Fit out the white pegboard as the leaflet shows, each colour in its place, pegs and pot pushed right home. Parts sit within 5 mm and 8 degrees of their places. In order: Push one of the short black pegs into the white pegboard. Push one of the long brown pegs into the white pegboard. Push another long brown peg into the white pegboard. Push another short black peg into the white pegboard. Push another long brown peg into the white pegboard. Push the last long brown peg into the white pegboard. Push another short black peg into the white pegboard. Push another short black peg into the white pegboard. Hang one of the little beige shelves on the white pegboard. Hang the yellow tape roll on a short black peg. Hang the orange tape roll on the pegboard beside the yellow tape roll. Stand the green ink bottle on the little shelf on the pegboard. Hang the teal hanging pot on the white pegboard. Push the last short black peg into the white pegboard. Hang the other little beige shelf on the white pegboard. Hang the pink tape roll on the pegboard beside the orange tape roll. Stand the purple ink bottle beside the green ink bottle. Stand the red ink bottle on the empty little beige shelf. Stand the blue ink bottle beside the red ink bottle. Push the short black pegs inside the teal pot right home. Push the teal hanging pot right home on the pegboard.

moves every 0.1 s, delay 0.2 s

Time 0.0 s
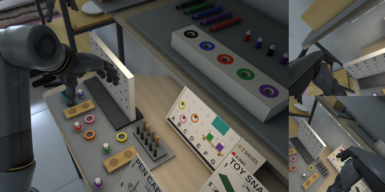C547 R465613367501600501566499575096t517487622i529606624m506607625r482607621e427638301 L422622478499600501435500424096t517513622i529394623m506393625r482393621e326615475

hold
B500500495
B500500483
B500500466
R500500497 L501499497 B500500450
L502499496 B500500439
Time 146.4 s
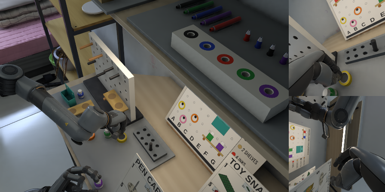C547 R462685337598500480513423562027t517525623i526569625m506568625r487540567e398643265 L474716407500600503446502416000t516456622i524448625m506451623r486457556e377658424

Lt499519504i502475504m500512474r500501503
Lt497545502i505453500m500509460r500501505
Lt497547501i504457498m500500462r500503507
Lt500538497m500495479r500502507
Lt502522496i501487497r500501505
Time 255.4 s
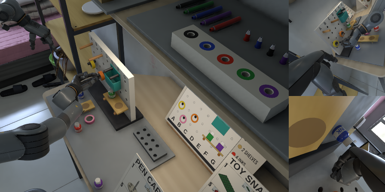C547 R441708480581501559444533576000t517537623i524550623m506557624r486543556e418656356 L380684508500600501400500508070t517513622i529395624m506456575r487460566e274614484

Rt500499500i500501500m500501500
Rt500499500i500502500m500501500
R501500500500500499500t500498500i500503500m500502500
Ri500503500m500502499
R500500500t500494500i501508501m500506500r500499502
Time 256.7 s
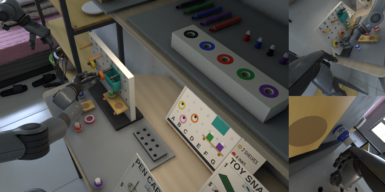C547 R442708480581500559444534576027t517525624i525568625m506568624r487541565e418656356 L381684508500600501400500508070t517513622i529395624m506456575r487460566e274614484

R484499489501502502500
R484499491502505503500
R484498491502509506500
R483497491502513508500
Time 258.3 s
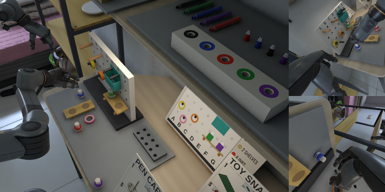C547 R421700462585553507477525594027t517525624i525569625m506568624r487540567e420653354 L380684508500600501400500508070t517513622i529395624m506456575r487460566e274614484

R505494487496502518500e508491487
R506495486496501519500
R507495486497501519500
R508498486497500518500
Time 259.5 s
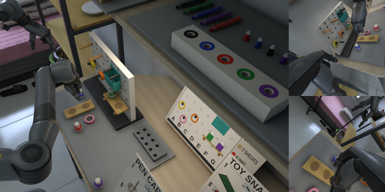C547 R427701444522597498459512590027t517525624i525569625m506568624r487540567e426652336 L381684508500600501400500508070t517513622i529395624m506456575r487460566e274614484

R501520493502497510500
R500515496501498506500
R500508498500499503500
hold
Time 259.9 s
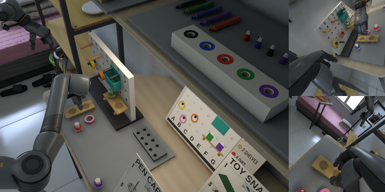C547 R427711440501600501452499588027t517525624i525569625m506568624r487540567e424659333 L381684508500600501400500508070t517513622i529395624m506456575r487460566e274614484

hold
hold
hold
hold
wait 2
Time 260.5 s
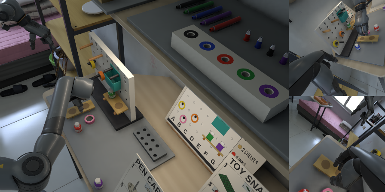C547 R427712440499600501452499588027t517525624i525569625m506568624r487540567e424659333 L381684508500600501400500508070t517513622i529395624m506456575r487460566e274614484

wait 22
Rt500501500i501509500m500508500
Ri501512501m500511502
Ri501512501m500512503
Ri501512500m500512502
Ri501512500m500512501
Ri501512499m500513501
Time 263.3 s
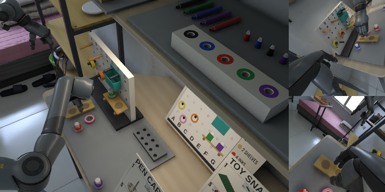C547 R427712440499600501452499588038t517525624i527581626m506580627r487540567e424659333 L381684508500600501400500508070t517513622i529395624m506456575r487460566e274614484

Ri501511499m500513500
Ri501509499m500513499
Rm500513499
Ri501505499m500512498
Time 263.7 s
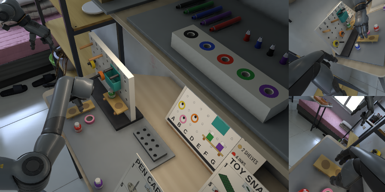C547 R427712440499600501452499588054t517525624i528595625m506596628r487540567e424659333 L381684508500600501400500508070t517513622i529395624m506456575r487460566e274614484

Ri501505499m500511497
Rm500508497
Ri500503499
Ri500503499
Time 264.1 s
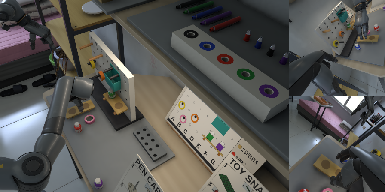C547 R427712440499600501452499588063t517525624i529602624m506609626r487540567e424659333 L381684508500600501400500508070t517513622i529395624m506456575r487460566e274614484

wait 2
Ri500501500
hold
Ri500501500
Ri500502500
Ri500502499
Ri500503499
Ri500503499
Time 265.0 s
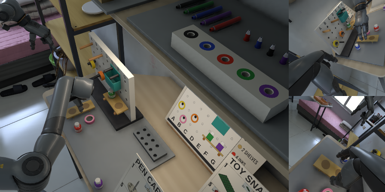C547 R427712440499600501452499588070t517526624i529610622m506614624r487540567e424659333 L381684508500600501400500508070t517513622i529395624m506456575r487460566e274614484

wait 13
R501507498
R502514497501499500500
R502517498
R502517498
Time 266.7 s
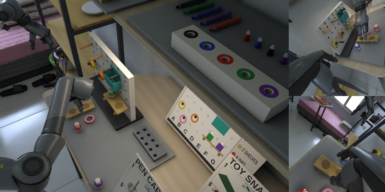C547 R427713439499600501452499588070t517526624i530611621m506614624r487540567e424660333 L380684508500600501400500508070t517513622i529395624m506456575r487460566e274614484

R501515499
R499513500
R499508500
hold
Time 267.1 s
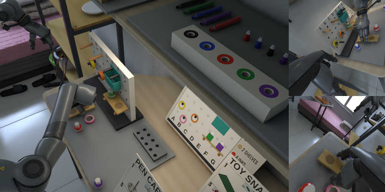C547 R428721439499600502451498587070t517526624i530611621m506614624r487540567e422663333 L381684508500600501400500508070t517513622i529395624m506456575r487460566e274614484

hold
Ri500501500
Ri500502499
R501499499i500503499
hold
R501500500
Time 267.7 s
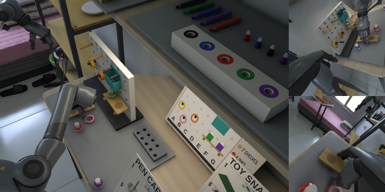C547 R428722438499600502451498587071t517526624i530613621m506614624r487540567e422664333 L380684508500600501400500508070t517513622i529395624m506456575r487460566e274614484

Ri500499501
Ri500498501
hold
Ri500499501
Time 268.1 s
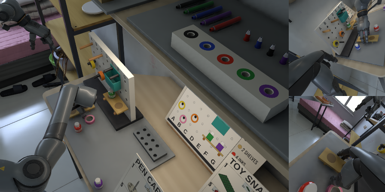C547 R428722438499600502451498587071t517526624i530613621m506614624r487540567e422664333 L381684508500600501400500508070t517513622i529395624m506456575r487460566e274614484

Ri500501500
Ri500501500
Ri500499500
Ri500499500
hold
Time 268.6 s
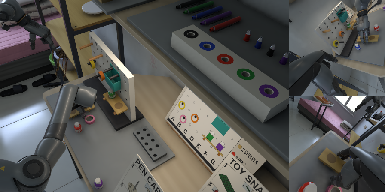C547 R428722439499600502451498587071t517526624i530612621m506614624r487540567e422664333 L381684508500600501400500508070t517513622i529395624m506456575r487460566e274614484

Ri500497501
hold
hold
Ri500497501
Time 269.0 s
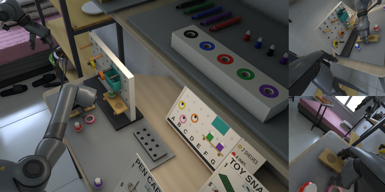C547 R428722439499600502451498587070t517526624i529610621m506614624r487540567e422664333 L380684508500600501400500508070t517513622i529395624m506456575r487460566e274614484

Ri500497501
Ri500497501
Ri500497501
Ri500497501
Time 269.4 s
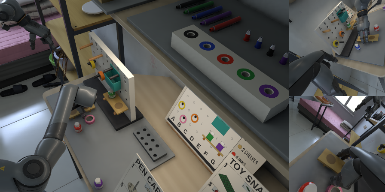C547 R428722439499600502451498587068t517525624i529607622m506614624r487540567e422664333 L380684508500600501400500508070t517513622i529395624m506456575r487460566e274614484

Ri500497501
Ri500497501
Ri500497501
Ri500497501
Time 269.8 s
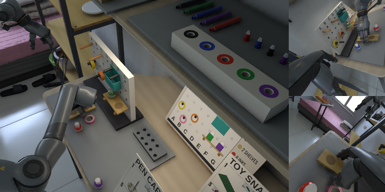C547 R428722439499600502451498587067t517525624i529604623m506614624r487540567e422664333 L380684508500600501400500508070t517513622i529395624m506456575r487460566e274614484

Ri500497501
hold
hold
Rt500499500m500495501
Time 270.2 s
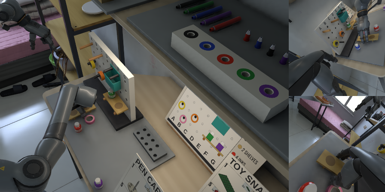C547 R428722439499600502451498587066t517525624i529602624m506614624r487540567e422664333 L380684508500600501400500508070t517513622i529395624m506456575r487460566e274614484

Rt500510499
Rt500511499m500495501
Rt500511498m500497500
Rt501512498
Rt501513497
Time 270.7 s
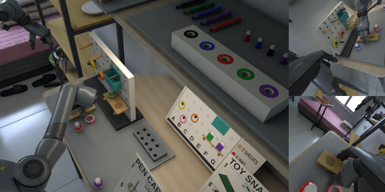C547 R428722439499600502451498587055t517533623i529601624m506609625r487540567e422664333 L380684508500600501400500508070t517513622i529395624m506456575r487460566e274614484

hold
hold
Rt502508497i500497501
Rt503507497m500498500
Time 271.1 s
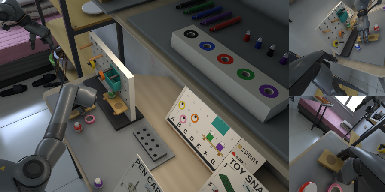C547 R428723438499600502451498587051t516539622i529605623m506608624r487540567e422664333 L381684508500600501400500508070t517513622i529395624m506456575r487460566e274614484

Rt504507498i500497501m500498501
hold
hold
hold
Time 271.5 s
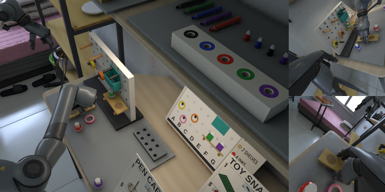C547 R428723438499600502451498587051t518540622i529607623m506608624r487540567e422664333 L381684508500600501400500508070t517513622i529395624m506456575r487460566e274614484

hold
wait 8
R500498499
R499491499500501500500
R498485500500502500500e504491497
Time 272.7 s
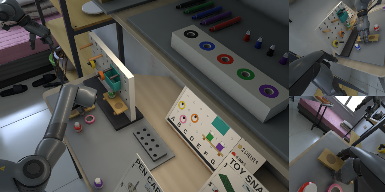C547 R428722438499600502451498587051t519540622i529607623m506608625r487540567e422664333 L381684508500600501400500508070t517513622i529395624m506456575r487460566e274614484

R496483501500506500500
R493485502500511501500
R492485503500516500500
R491483505501518500500
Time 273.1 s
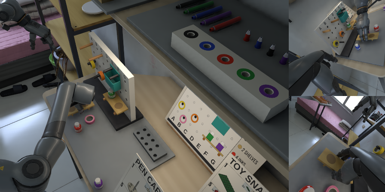C547 R427717439499600502457498590051t519540622i529607623m506608625r487540567e423661330 L381684508500600501400500508070t517513622i529395624m506456575r487460566e274614484

R490481505501519500500
R488480505501519500500
R489477507501519500500
R491474509501519500500
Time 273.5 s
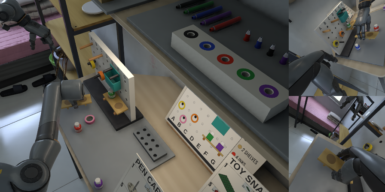C547 R424710441500600502480498598051t519540622i529607623m506608625r487540567e424660327 L381684508500600501400500508070t517513622i529395624m506456575r487460566e274614484

R492470511500519500500
R494467512500519500500
R496464513501518500500
R498462514501518500500
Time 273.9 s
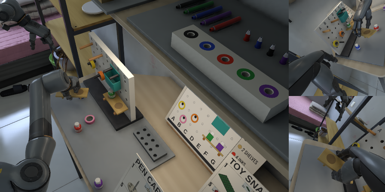C547 R420697445501600503512497599051t519540622i529607623m506608625r487540567e424658331 L381684508500600501400500508070t517513622i529395624m506456575r487460566e274614484

R499460516500519500500
R501459518500519499500
R503459520500519499500e498477531
R505460522501519500500e496474532
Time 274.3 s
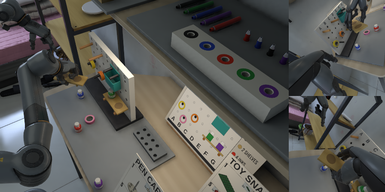C547 R419680452502600504540496592051t519540622i529607623m506608625r487540567e424652342 L381684508500600501400500508070t517513622i529395624m506456575r487460566e274614484

R507461523501519500500
R508465523501518499500
R510471523501518499500
R512478522501518499500
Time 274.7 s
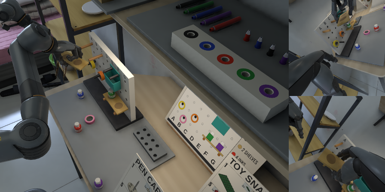C547 R422663461503600504564495576051t519540622i529607623m506608625r487540567e421641356 L381684508500600501400500508070t517513622i529395624m506456575r487460566e274614484

R513490519500516499500
R512501516500514500500
R510510511501509500500
R508514507501504499500
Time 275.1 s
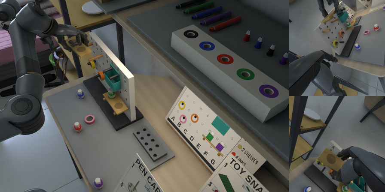C547 R428656471504600503582495557051t519540622i529607623m506608625r487540567e415635368 L380684508500600501400500508070t517513622i529395624m506456575r487460566e274614484

R504510503
hold
hold
hold
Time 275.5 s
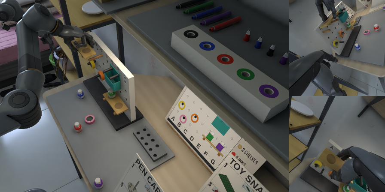C547 R431660473505600503585494552051t519540622i529607623m506608625r487540567e413636370 L381684508500600501400500508070t517513622i529395624m506456575r487460566e274614484

R500500500
hold
hold
hold
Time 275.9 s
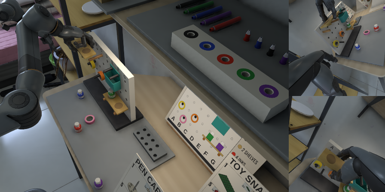C547 R430660473505600503585494552051t519540622i529607623m506608625r487540567e414636370 L381684508500600501400500508070t517513622i529395624m506456575r487460566e274614484

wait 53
R502502501499502499500
R504504503499503499500
R504506504499502499500
R503506503499501498500
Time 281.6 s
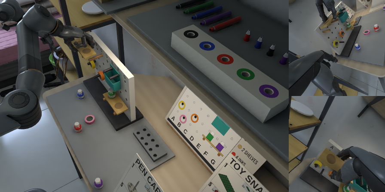C547 R431660473505600502586494551051t519540622i529607623m506608625r487540567e413636370 L381684508500600501400500508070t517513622i529395624m506456575r487460566e274614484

R502506501
R500506500500501500500
R500506499
R500505500
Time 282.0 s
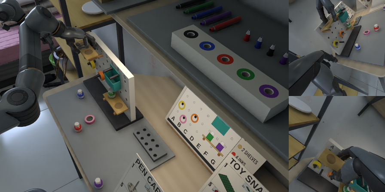C547 R432663475507600501587493550051t519540622i529607623m506608625r487540567e412636372 L380684508500600501400500508070t517513622i529395624m506456575r487460566e274614484

R500503500
hold
hold
hold
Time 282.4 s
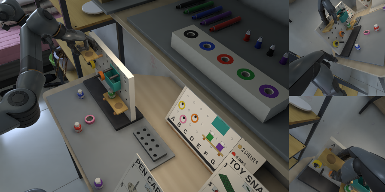C547 R432665475507600501587493549051t519540622i529607623m506608625r487540567e412638372 L381684508500600501400500508070t517513622i529395624m506456575r487460566e274614484

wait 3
Rt500503499i500499501m500499500
R501499500t499500500i500499500m500499500
Rt500499500i500501500m500499500
R501498500t500498500m500499500
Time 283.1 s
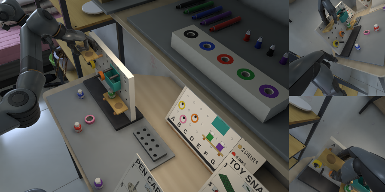C547 R433665475507600501587493549052t519540623i529609622m506608625r487540567e412638372 L380684508500600501400500508070t517513622i529395624m506456575r487460566e274614484

R500492500t501498500i500503499
R497486499t501498500i500503499
R490488495t499484501e503493497
R481494489t498472501i500499500
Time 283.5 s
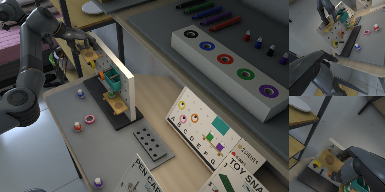C547 R432662475507600501587493549055t519537623i529610622m506607625r487540567e412636372 L381684508500600501400500508070t517513622i529395624m506456575r487460566e274614484

R471498483t498462501i500497501e509499488
R465500479t499467499e510495487 Le500501500
R467502479t500476498e508499490
R474506483t500487497i500502499e505505493
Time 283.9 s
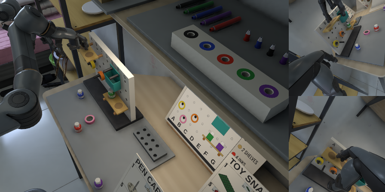C547 R421660468507600502587493549089t517500625i529604624m506607625r487540567e415635368 L381684508500600501400500508070t517513622i529395624m506456575r487460566e274614484

R485515492e502509496
R496524498e501511497
R504520503
R510512505
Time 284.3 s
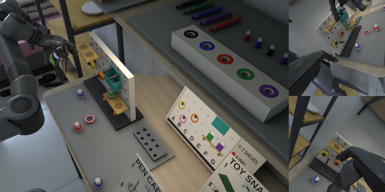C547 R414666464507600501587493549096t517487622i529602625m506607625r487540567e417638365 L380684508500600501400500508070t517513622i529395624m506456575r487460566e274614484

R511503506
R511500506
R511499506
R509499506
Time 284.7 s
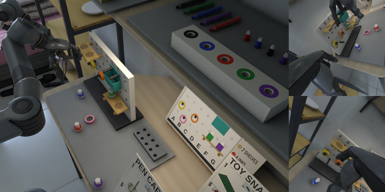C547 R418669467507600501587494549096t517487622i529602625m506607625r487540567e416639366 L381684508500600501400500508070t517513622i529395624m506456575r487460566e274614484

R505499504
R502500501
hold
hold
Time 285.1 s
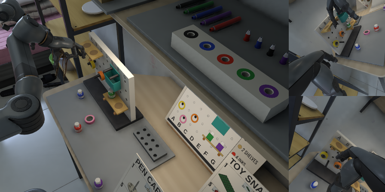C547 R421669468507600501587494549096t517487622i529602625m506607625r487540567e416638367 L381684508500600501400500508070t517513622i529395624m506456575r487460566e274614484

hold
hold
hold
hold
hold
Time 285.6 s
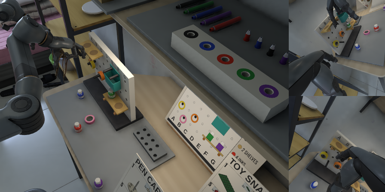C547 R421669468507600501587493549096t517487622i529602625m506607625r487540567e416638367 L381684508500600501400500508070t517513622i529395624m506456575r487460566e274614484

hold
R495494497 L506503491t500493501i499505501
R492488492500499500500 L514507482500501500500t500487501i499511501
R495485484500497500500 L522510472500503500500t500483501i499515501
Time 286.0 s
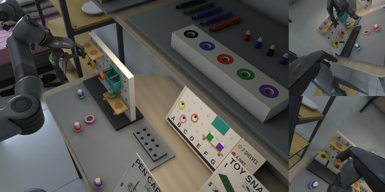C547 R421669468507600501587493549096t517487622i529602625m506607625r487540567e416638367 L381684508500600501400500508070t517512622i529395624m506456575r487460566e274614484

R500485476500496501500 L527512465500505500500t500486500i499512500
R506483466499494501500e517497471 L531513459500507499500t500493500i499510500
R510482458499493501500e519497463 L533513458500507499500t500495500i500505500
R513481455500493501500e518500457 L533514458500507499500t500496500i500502500
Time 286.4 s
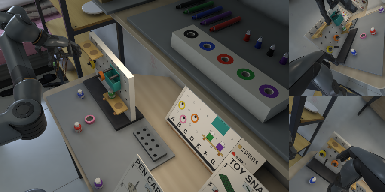C547 R419662458507600501584494554096t517487622i529602625m506607625r487540567e421637358 L392690492500600501401500515043t517494623i527412625m506456575r487460566e285611488

R515480453499494501500e515500456 L533515457500507499500t500490500i499507500m500500498r500500499e544492507
R515481454499494501500e511500458 L532515458500507499500t500498500i500503500m500500499r500500501
R515481455499494502500e508500458 L533514460500507499500t500502500i500501500m500500501
R516481455499495502500e506497456 L534515460499507499500i500497500m500500501r500500501
